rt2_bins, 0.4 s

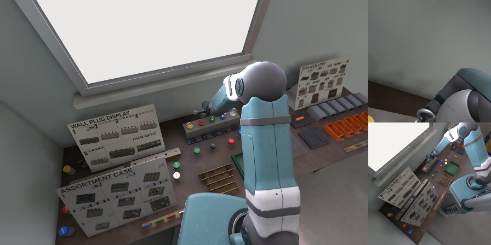R 598 208 161, -2 15 -99, 99 14 0, 0, tips 15 37 125, 16 52 126, 7 45 64. Base. Camera 10 188 910, 56 12 -82, 21 -98 0

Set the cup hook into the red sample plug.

0 127 128 117 132 127 124 255 128 128 128 128 128 128 128 128 128 128 128 128
